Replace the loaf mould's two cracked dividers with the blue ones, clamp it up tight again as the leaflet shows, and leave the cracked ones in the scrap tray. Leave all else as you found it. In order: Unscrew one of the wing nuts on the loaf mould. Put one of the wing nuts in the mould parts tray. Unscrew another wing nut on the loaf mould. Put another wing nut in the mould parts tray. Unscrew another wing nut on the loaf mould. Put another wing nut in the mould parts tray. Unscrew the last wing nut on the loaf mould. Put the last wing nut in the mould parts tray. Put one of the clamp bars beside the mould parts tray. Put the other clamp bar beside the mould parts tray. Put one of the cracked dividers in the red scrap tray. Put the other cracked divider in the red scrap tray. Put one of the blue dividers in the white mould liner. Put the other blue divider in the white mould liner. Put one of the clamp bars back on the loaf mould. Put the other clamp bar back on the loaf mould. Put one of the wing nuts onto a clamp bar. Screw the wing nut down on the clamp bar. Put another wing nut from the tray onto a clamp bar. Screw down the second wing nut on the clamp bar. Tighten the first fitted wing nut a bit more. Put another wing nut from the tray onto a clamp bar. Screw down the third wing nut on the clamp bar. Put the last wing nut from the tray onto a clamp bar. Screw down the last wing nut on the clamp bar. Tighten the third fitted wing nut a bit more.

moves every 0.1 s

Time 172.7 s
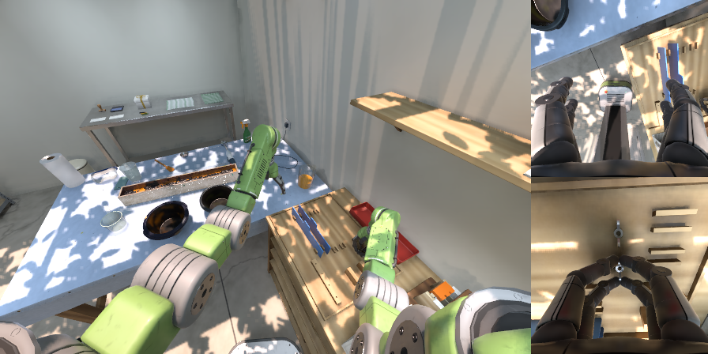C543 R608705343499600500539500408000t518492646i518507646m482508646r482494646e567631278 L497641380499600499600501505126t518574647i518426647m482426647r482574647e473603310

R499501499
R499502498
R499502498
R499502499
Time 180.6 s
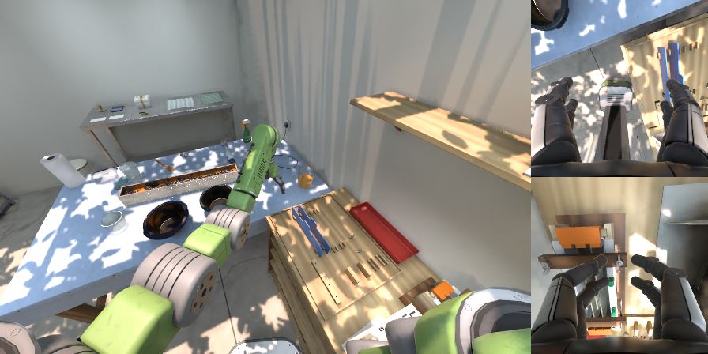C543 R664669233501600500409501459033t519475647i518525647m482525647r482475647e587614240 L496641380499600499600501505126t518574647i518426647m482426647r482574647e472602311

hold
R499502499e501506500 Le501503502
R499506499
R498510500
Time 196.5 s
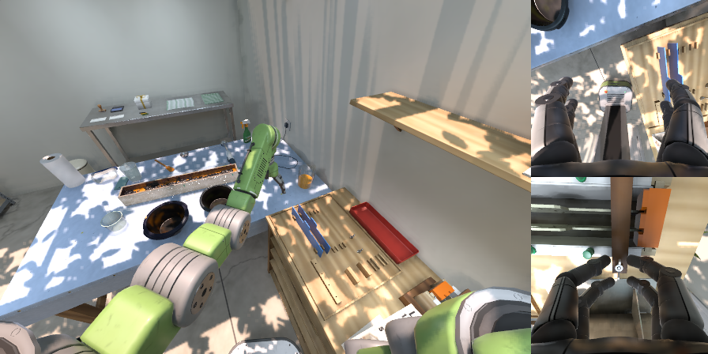C543 R663674233499600500545501411025t519479646i518520646m482521647r482482645e586611240 L497641380499600499600501505126t518574647i518426647m482426647r482574647e472602311

Rt500497500i500505501 L498499498
R499499499500501500500r500498501
R499499499500513500500r500499501
R499499499500530499500
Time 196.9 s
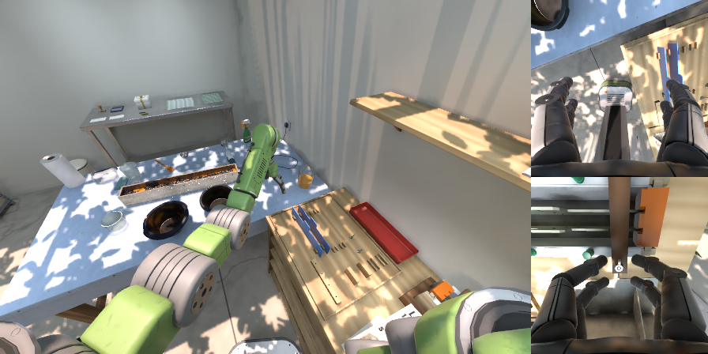C543 R663674233499600500539501408033t519476646i518525647m482524647r482476646e586611240 L496641380499600499600501505126t518574647i518426647m482426647r482574647e472602311

R498499499500544499500
R498500499500553500500
R499499499501557500500
R499499499500557500500
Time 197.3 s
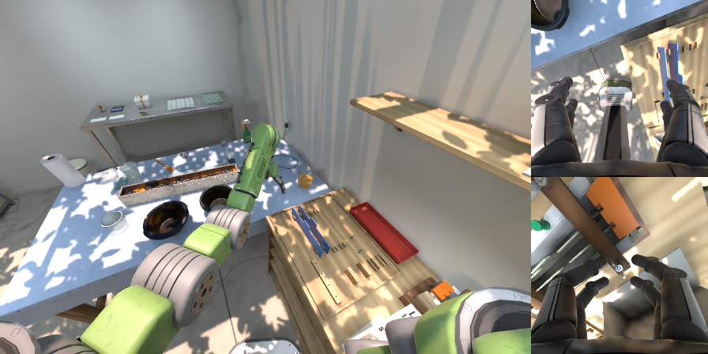C543 R663674233500600501469501405033t519476646i518525647m482524647r482475647e586615240 L496641380499600499600501505126t518574647i518426647m482426647r482574647e472602311

R499499499500557500500
R499499499500558500500
R499499499500558500500
R499499499500557500500
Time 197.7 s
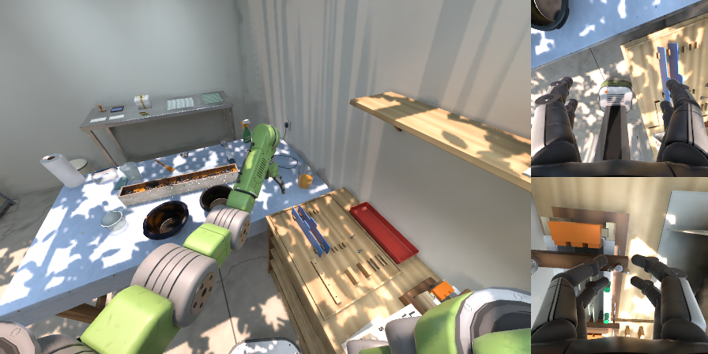C543 R663674233500600500409500459033t519476646i518525647m482524647r482475647e586618240 L496641380499600499600501505126t518574647i518426647m482426647r482574647e472602311

R499500499500557500500
R499500499500558500500
R499499499500558500500
R499499499500557500500
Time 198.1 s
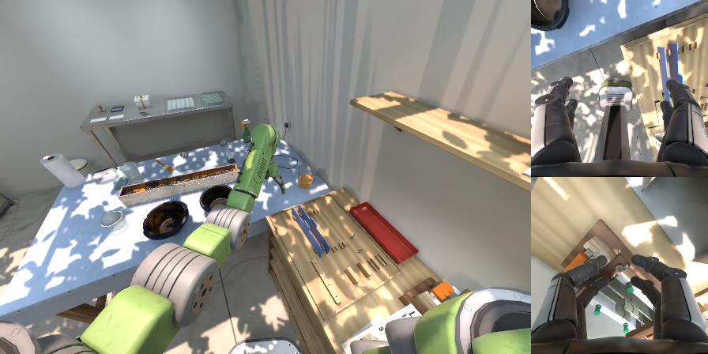C543 R664674233501600500408501540033t519476646i518525647m482524647r482475647e587622240 L496641380499600499600501505126t518574647i518426647m482426647r482574647e472602311

R499500499500553500500
R499499499500548500500
R499499499500533500500e501500500
hold
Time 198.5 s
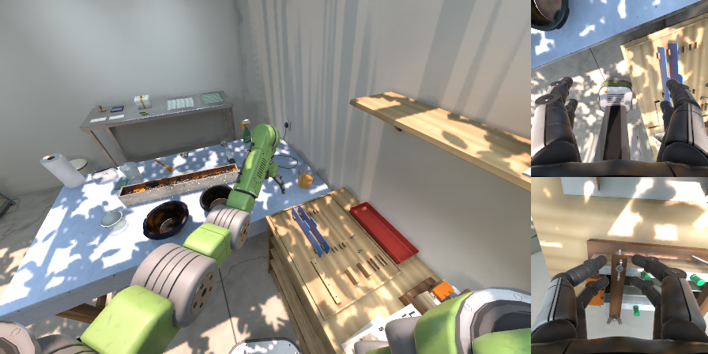C543 R663674233500600499452501588033t519476646i518525647m482524647r482475647e588624240 L496641380499600499600501505126t518574647i518426647m482426647r482574647e472602311

R499499499500503500500
hold
Rt500501500i500499500m500499500r500501500
Rt500506500i500493500m500493500r500507500
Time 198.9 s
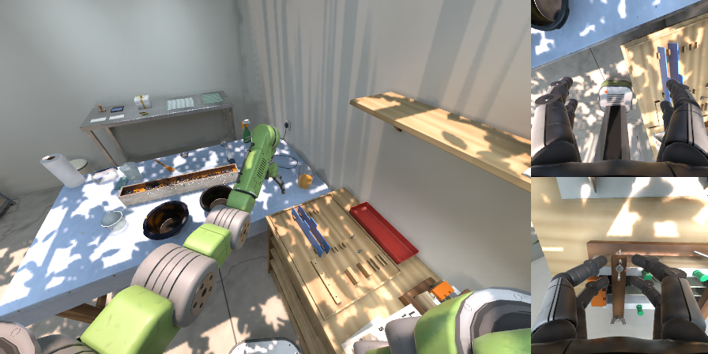C543 R663675233500600499455501589032t519476646i518524647m482524647r482476647e588624240 L496641380499600499600501505126t518574647i518426647m482426647r482574647e472602311

Rt500512500i500488500m500488500r500512500
Rt500512500i500488500m500488500r500512500
Rt500502500i500495499m500496499r500504499
Rt500501500i500499500m500499500r500501500
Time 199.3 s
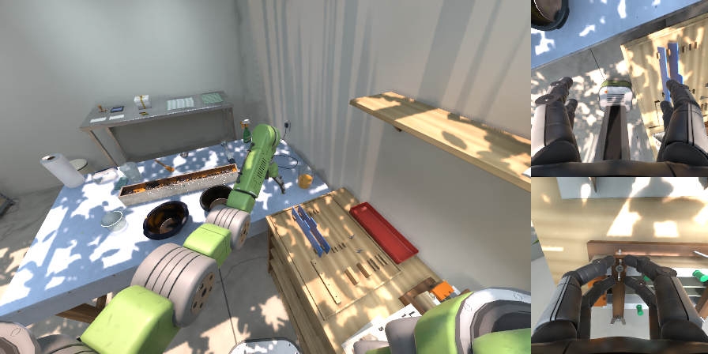C543 R663675233500600499455501589012t519486647i518514646m482513646r482486646e588624240 L496641380499600499600501505126t518574647i518426647m482426647r482574647e472602311

Rt500501500i500499500m500499500r500501500
Rt500506498i500493498m500493498r500507498
Rt500501500i500499500m500499500r500501500
Rt500501500i500499500m500499500r500501500
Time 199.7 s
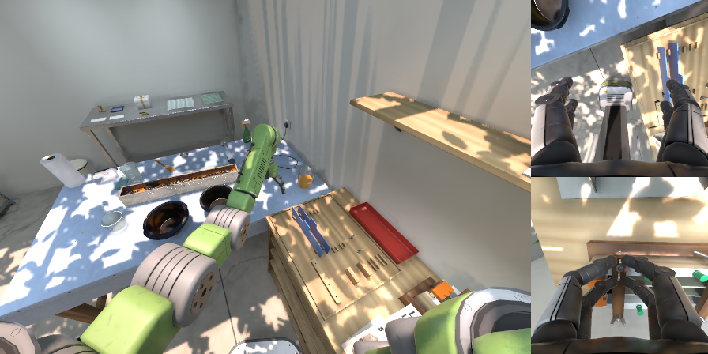C543 R663675233500600499455501589006t519489646i518511646m482511646r482489646e588624240 L496641380499600499600501505126t518574647i518426647m482426647r482574647e472602311

Rt500502500i500496499m500496499r500504499
R499499498500487500500t500507497i500490496m500490496r500510496
R499499498500470500500t500499501i500500501m500501501r500499501
R498499499500455500500t500498502m500503502r500498502
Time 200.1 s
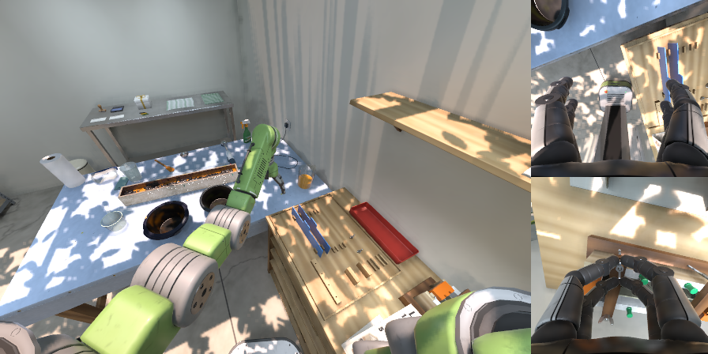C543 R664674233500600499432501573003t519491646i518510646m482508646r482490646e588623240 L496641380499600499600501505126t518574647i518426647m482426647r482574647e472602311

R498499499501447500500t500496502m500504502
R499500499501444500500i500501500
R499500499500443500500m500501500
R499500499500442500500i500499499r500502499
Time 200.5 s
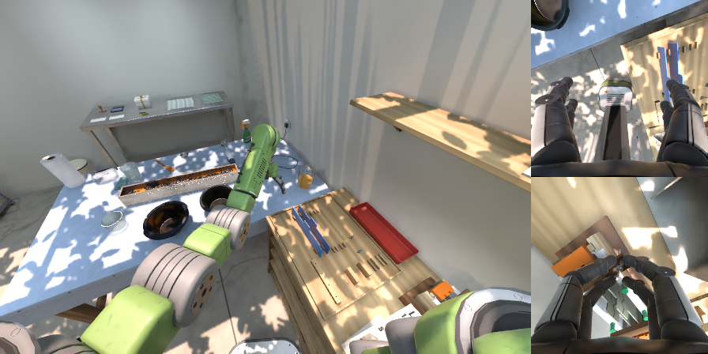C543 R664674233500600500400500501008t519489647i518513647m482511647r482487648e587620240 L496641380499600499600501505126t518574647i518426647m482426647r482574647e472602311

R499499499500442500500
R498499499500442500500r500503499
R498500499500442500500i500498500r500504499
R498500499500442500500i500497499r500504498
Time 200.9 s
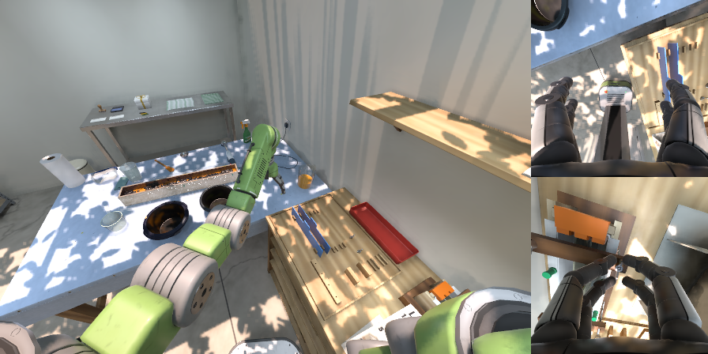C543 R663674233500600500432500426007t519489647i518512647m482511647r482487648e586617240 L496641380499600499600501505126t518574647i518426647m482426647r482574647e472602311

R499499498501442499500r500505498
R499499498501442500500r500505498
R499499498500443500500r500505498
R499499499500446500500
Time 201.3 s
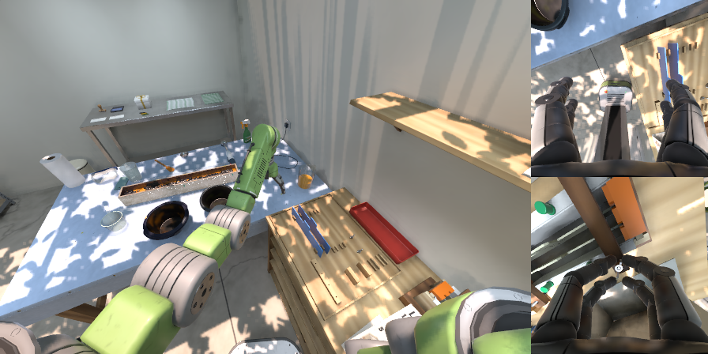C543 R663675233500600500508501400006t519489647i518511647m482511647r482488647e586614240 L496641380499600499600501505126t518574647i518426647m482426647r482574647e472602311

R499499499500452500500r500505498e500490500
R499498499500468499500i500498500
R499498499500485499500r500505499
Rr500505499
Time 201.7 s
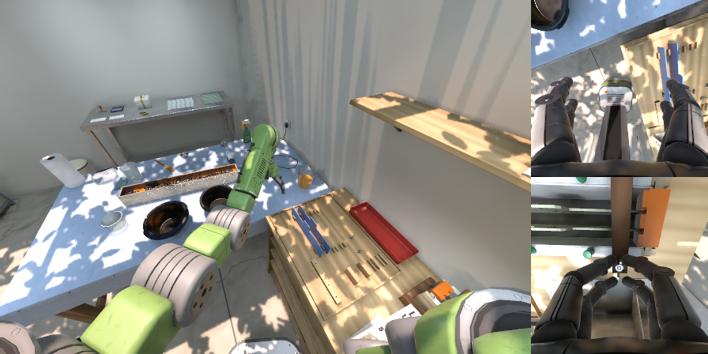C543 R663674233500600500546500411006t519489647i518511647m482511647r482489647e585611240 L496641380499600499600501505126t518574647i518426647m482426647r482574647e472602311

hold
hold
Ri500498499
R499500498
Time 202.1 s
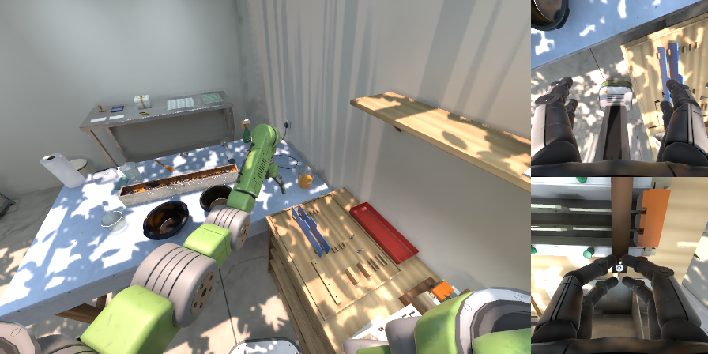C543 R663674233500600500545500411006t519489647i518510647m482511647r482490647e586611240 L496641380499600499600501505126t518574647i518426647m482426647r482574647e472602311

R500500498r500503498
hold
Ri500500499
R499500499i500501500
hold
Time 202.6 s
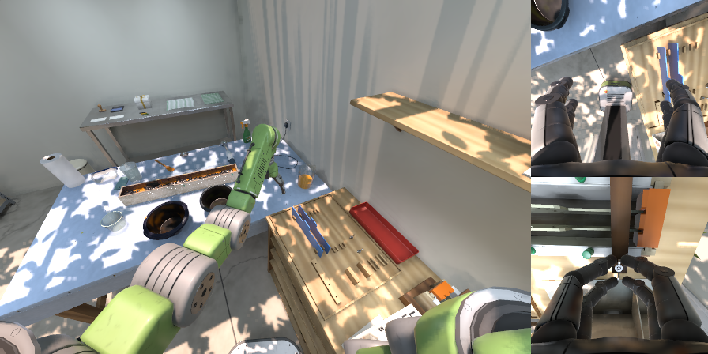C543 R663675233500600500545500411005t519489647i518510646m482511647r482490646e586611240 L496641380499600499600501505126t518574647i518426647m482426647r482574647e472602311

Rt500496500i500505501m500504500r500498500
Rt500491500i500510501m500509500r500490500
Rt500487500i500514500m500513500r500484500
hold
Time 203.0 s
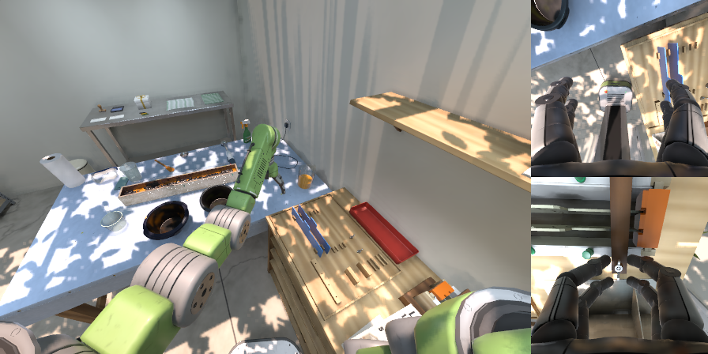C543 R663675233500600500545500411026t519479647i518520647m482520647r482480646e586611240 L496641380499600499600501505126t518574647i518426647m482426647r482574647e472602311

Rr500492501
R499499499r500498501
R499499499500506500500
R499499499501521500500
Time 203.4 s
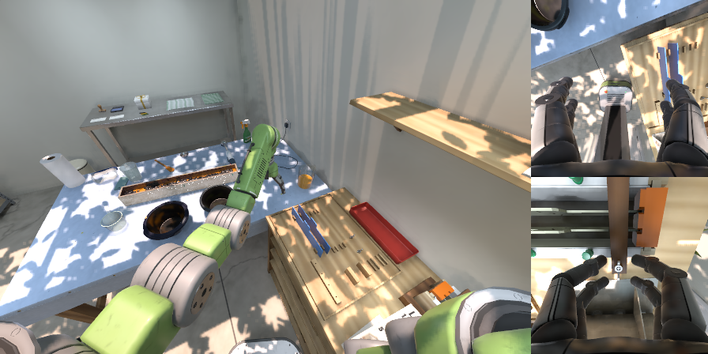C543 R663675233500600500539500408034t519475647i518525646m482524647r482475647e586612240 L496641380499600499600501505126t518574647i518426647m482426647r482574647e472602311

R499499499501538500500
R499500499500549500500
R499499499500555500500
R499499499500557500500
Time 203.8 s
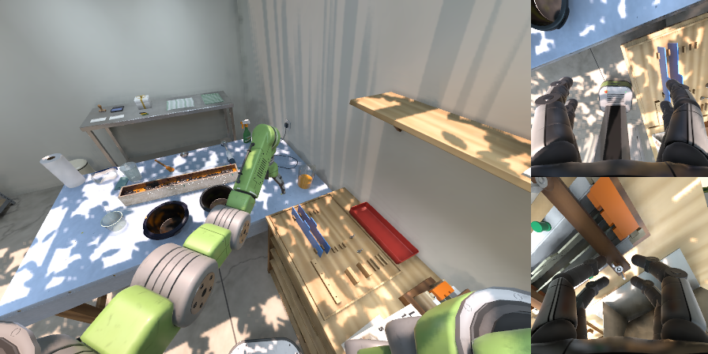C543 R663675233500600501469501405034t519475647i518525646m482525647r482475647e586615240 L496641380499600499600501505126t518574647i518426647m482426647r482574647e472602311

R498499499500558500500
R498500499500557500500
R499500499500557500500
R499499499500558500500
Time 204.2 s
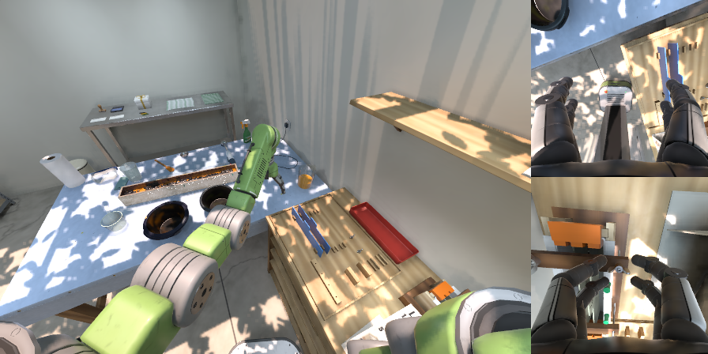C543 R664675233501600500409501459034t519475647i518525646m482525647r482475647e586618240 L496641380499600499600501505126t518574647i518426647m482426647r482574647e472602311

R499499499500558500500
R499499499500557500500
R499499499500557500500
R499499499500557500500
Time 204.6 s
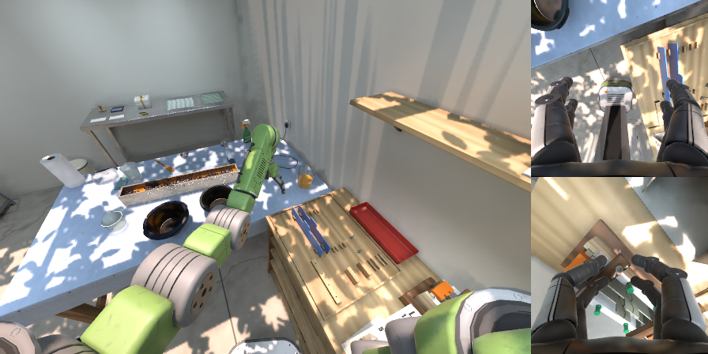C543 R664675233501600499408501540034t519475647i518525646m482525647r482476647e587622240 L496641380499600499600501505126t518574647i518426647m482426647r482574647e472602311

R499500499500556500500e502504500
R499499498500551500500
R500499499500541500500
R500499499500523500500
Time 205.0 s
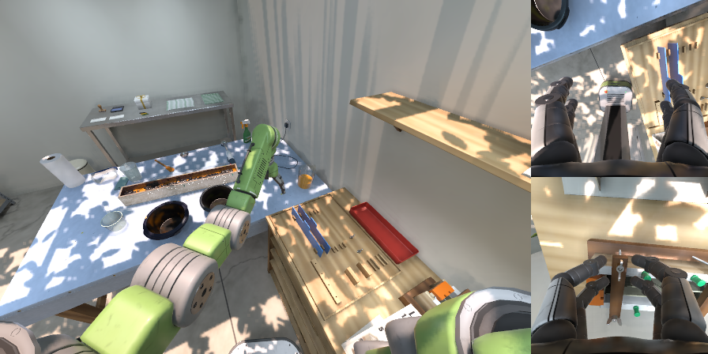C543 R664675233500600499452501588034t519475647i518525646m482525647r482476647e588624240 L496641380499600499600501505126t518574647i518426647m482426647r482574647e472602311

R499500499500508500500
hold
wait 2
Rt500501500m500498500r500502500
Rt500507500i500494500m500493500r500507500
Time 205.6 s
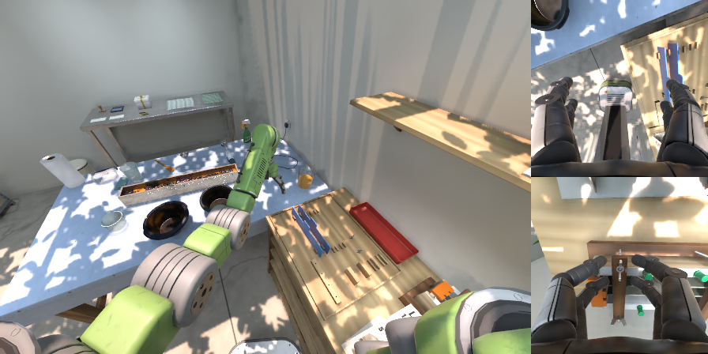C543 R664675233500600499455501589034t519475647i518525646m482524647r482476647e588624240 L496641380499600499600501505126t518574647i518426647m482426647r482574647e472602311

Rt500512500i500489500m500488500r500512500
Rt500512500i500489500m500488500r500512500
Rt500506500i500490500m500494500r500506500
Rt500504500i500495500m500496500r500504500
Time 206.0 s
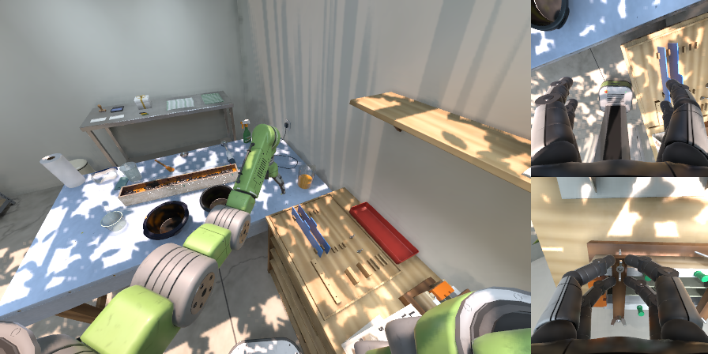C543 R664675233500600499455501589012t519487647i518515646m482514647r482487647e588624240 L496641380499600499600501505126t518574647i518426647m482426647r482574647e472602311

Rt500502499i500498499m500497499r500504499
R499499499500487500500t500506498i500494498m500491497r500509497
R499499499500470500500t500501500i500499500m500499500r500501500
R499499499501455500500t500499501
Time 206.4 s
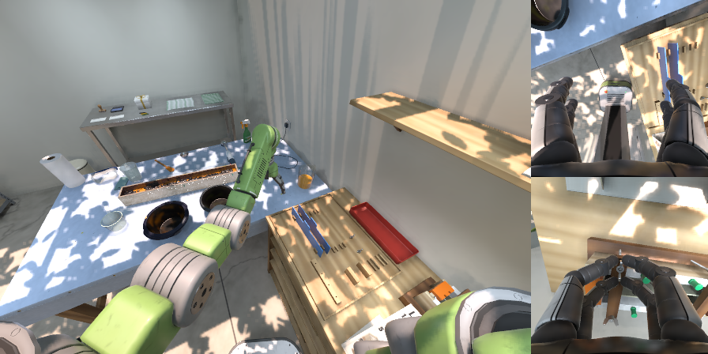C543 R664675233500600499438501579003t519492646i518511646m482508646r482491646e588623240 L496641380499600499600501505126t518574647i518426647m482426647r482574647e472602311

R499498499501447500500m500503501r500498501
R499499499500443500500r500499500
R499499499500442499500i500498500
R499500499500442500500i500497500r500501499
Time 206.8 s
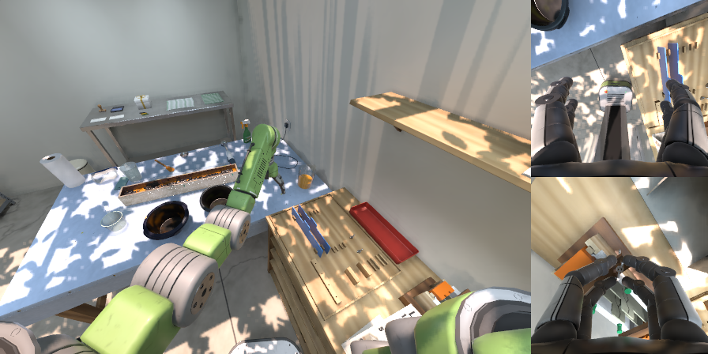C543 R664675233501600500401501511008t519489647i518513647m482511647r482488647e587620240 L496641380499600499600501505126t518574647i518426647m482426647r482574647e472602311

R499499498500443500500
R499499499500443500500i500496499r500503499
R498499499501442500500
R498499499500442500500r500504499
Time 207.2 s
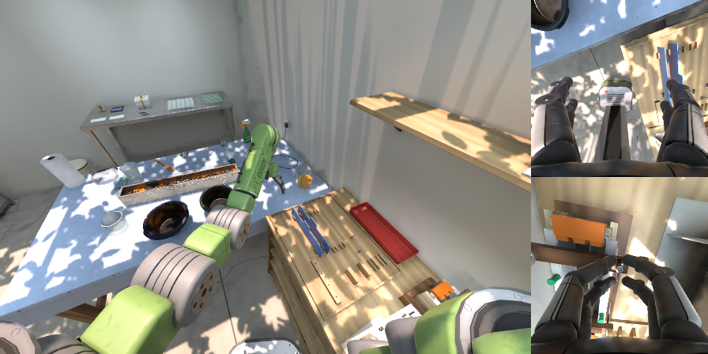C543 R664675233500600500425500434007t519489647i518512647m482511647r482487647e586617240 L496641380499600499600501505126t518574647i518426647m482426647r482574647e472602311

R499499499500442500500i500496499
R499499499500442500500i500496499r500505498e500488500
R498499499501443500500i500496498r500505498
R498499499501446500500r500505498
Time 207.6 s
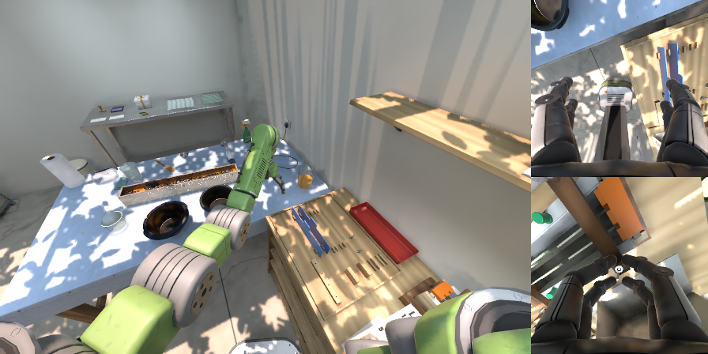C543 R663675233500600500499500400005t519489647i518511647m482511647r482488647e586613240 L496641380499600499600501505126t518574647i518426647m482426647r482574647e472602311

R499499498500452500500r500505498
R499499499500468500500i500498499
R499498499500486499500r500504499
Rr500504499
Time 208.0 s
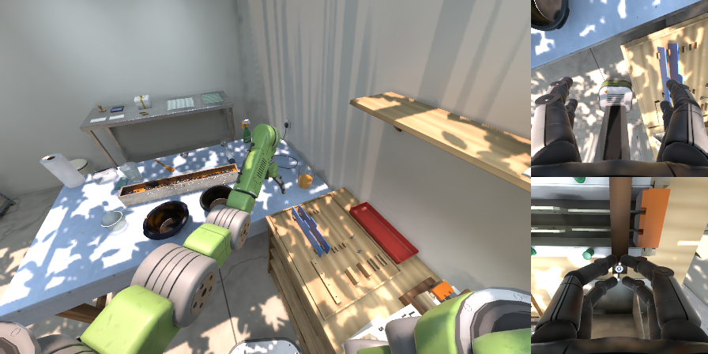C543 R663675233500600500545500411004t519489647i518510646m482511647r482490646e586611240 L496641380499600499600501505126t518574647i518426647m482426647r482574647e472602311

hold
Ri500499500
Rt500494500i500506500m500506500r500497499
Rt500488500i500513500m500511500r500489499
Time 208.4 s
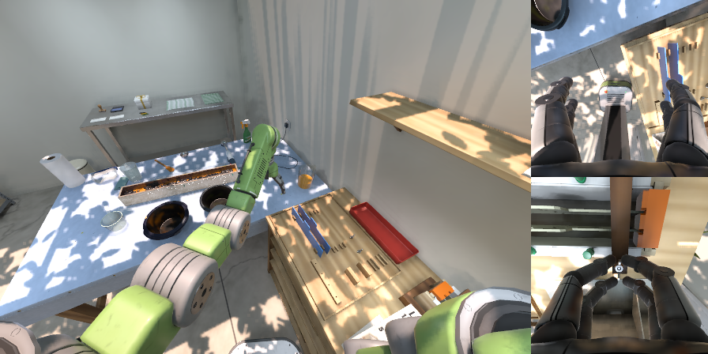C543 R663675233500600500545500411009t519486647i518512646m482513647r482489646e586611240 L496641380499600499600501505126t518574647i518426647m482426647r482574647e472602311

Rt500487500i500516500m500513500r500485499
Ri500511500r500487500
Rr500493501
Ri500501500r500498501
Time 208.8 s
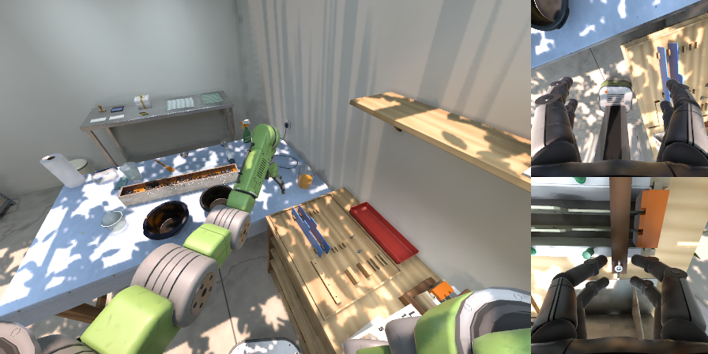C543 R663674233500600500545500411033t519476647i518524646m482524647r482476646e586611240 L496641380499600499600501505126t518574647i518426647m482426647r482574647e472602311

R499500499500511500500
R499500499500528500500
R499499499500543500500
R499499498501552500500
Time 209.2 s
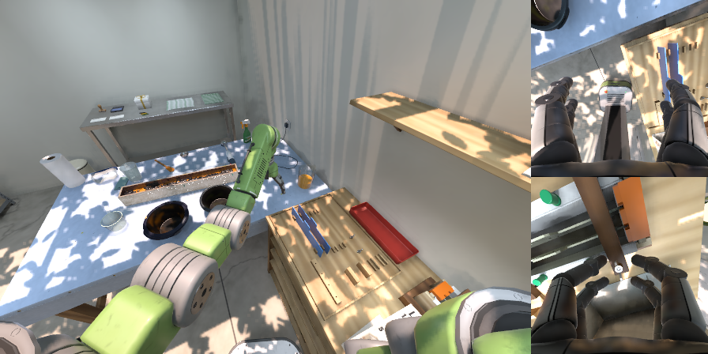C543 R663674233500600500502500400033t519475647i518524646m482525647r482475646e586613240 L496641380499600499600501505126t518574647i518426647m482426647r482574647e472602311

R498499499501556500500
R498500499500557500500
R499500499500558500500
R499499499500558500500
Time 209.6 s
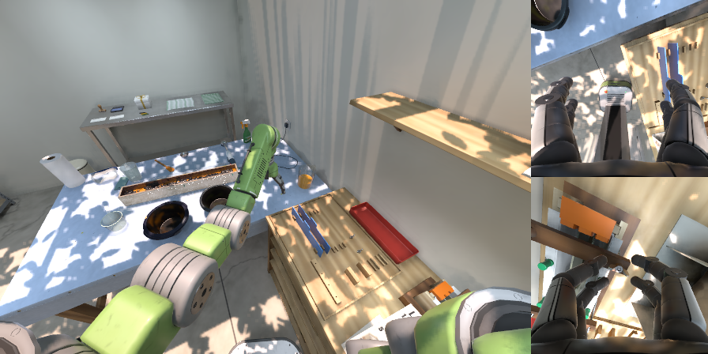C543 R664675233501600501427501432033t519475647i518524646m482525647r482475646e586617240 L496641380499600499600501505126t518574647i518426647m482426647r482574647e472602311

R499499499500557500500
R499499499500557500500
R499499499500558500500
R499499499500558500500
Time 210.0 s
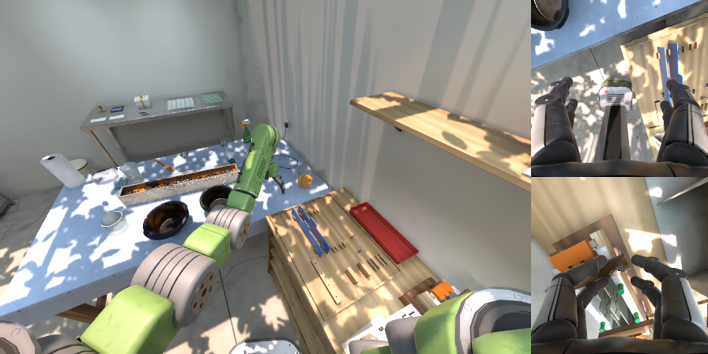C543 R664675233501600500400501508033t519475647i518524646m482525647r482475646e587620240 L496641380499600499600501505126t518574647i518426647m482426647r482574647e472602311

R499499499500558500500
R499499499500557500500
R499500499500554500500e503503500
R499499499500549500500
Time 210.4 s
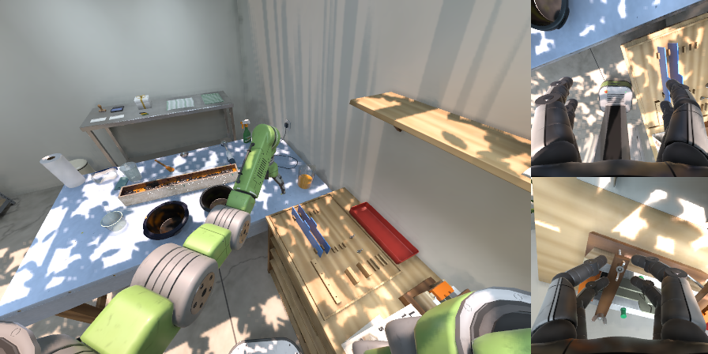C543 R663675233500600499436501577033t519475647i518524646m482525647r482475646e587623240 L496641380499600499600501505126t518574647i518426647m482426647r482574647e472602311

R499499499500535500500
hold
R499500499500503500500
hold
Rt500501500m500499500
R499499498t500507500i500495500m500494500r500506500
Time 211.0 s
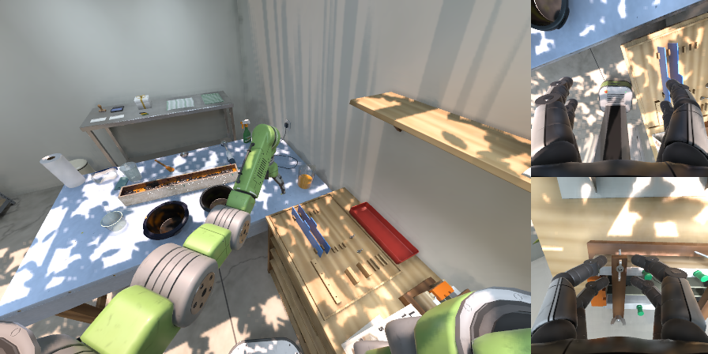C543 R664675233500600499455501589033t519475647i518524646m482525647r482475646e588624240 L496641380499600499600501505126t518574647i518426647m482426647r482574647e472602311

Rt500513500i500489500m500488500r500511500
Rt500512500i500489500m500488500r500512500
Rt500506500i500490500m500495500r500507500
Rt500503500i500495500m500495500r500505500
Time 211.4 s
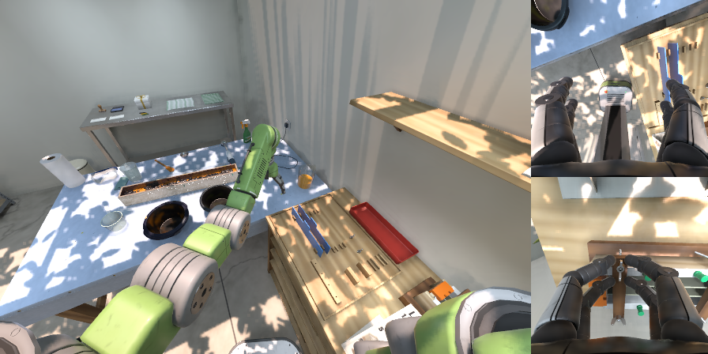C543 R664675232500600499454501589010t519488647i518514646m482514647r482486647e588624240 L496641380499600499600501505126t518574647i518426647m482426647r482574647e472602311

Rt500503499i500498499m500497499r500502499
R499499499501489500500t500506497i500494497m500491497r500507497
R499499499501472500500t500500499i500499500m500499500r500502500
R499499499500457500500t500498501i500499501r500500501
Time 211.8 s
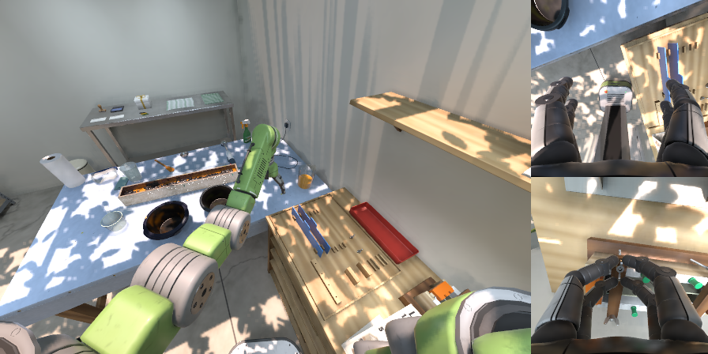C543 R664675232500600500439500579003t519492645i518512646m482508645r482490645e588623239 L496641380499600499600501505126t518574647i518426647m482426647r482574647e472602311

R499499499500448500500
R499499499500444500500t500499501r500500501
R499499499500442500500i500497500
R499500499500442500500i500496499r500502500
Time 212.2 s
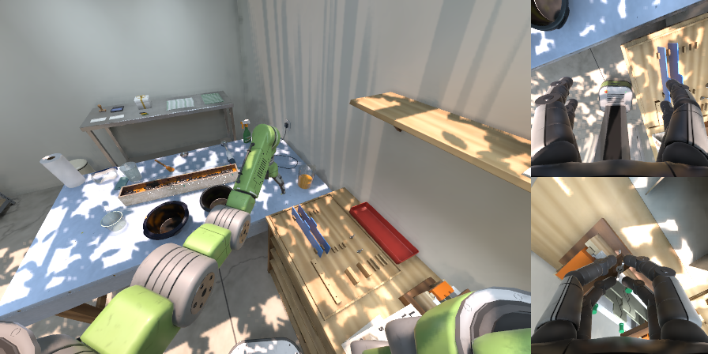C543 R664674233500600500401500513008t519489647i518513648m482511647r482487648e587620240 L496641380499600499600501505126t518574647i518426647m482426647r482574647e472602311

R498500499500442500500
R498499499500442500500i500496499
R499499499501442500500i500496499r500504499
R499499499501442500500r500505498
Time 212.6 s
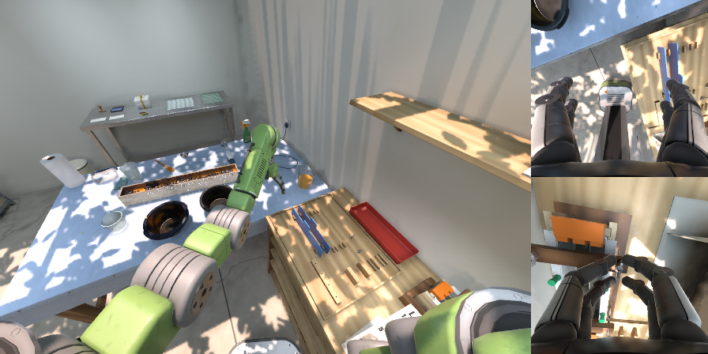C543 R664674233500600500424500435006t519489647i518511647m482511647r482487648e587617240 L496641380499600499600501505126t518574647i518426647m482426647r482574647e472602311

R499499499500442499500
R498499499500443499500i500497498r500505498
R498499499500443500500r500505498
R498499498500446500500r500505498e501488500
